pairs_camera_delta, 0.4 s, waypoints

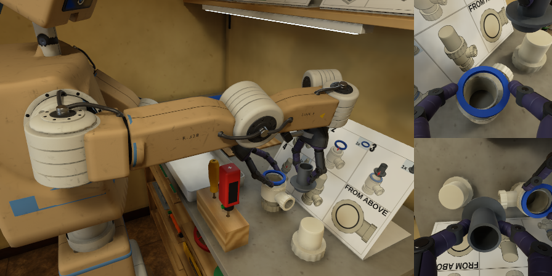R 252 91 745, 1 88 47, -33 -44 83, 28, tips 0 -21 145, 0 23 146. L 196 111 869, 73 68 0, -41 43 -80, 63, tips 0 40 146, 0 -40 146. Base. Camera 624, -1 -88 -47

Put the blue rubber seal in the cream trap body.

R: position x=+0 y=+0 z=+0 grip=-15 thumb thumb_x=+0 thumb_y=+28 thumb_z=-13 index index_x=+0 index_y=-41 index_z=-23 | L: position x=+1 y=+1 z=+2 grip=-15 thumb thumb_x=+0 thumb_y=-10 thumb_z=-1 index index_x=+0 index_y=+15 index_z=-2 | base forward=+0 left=+0 turn_left=+0.0
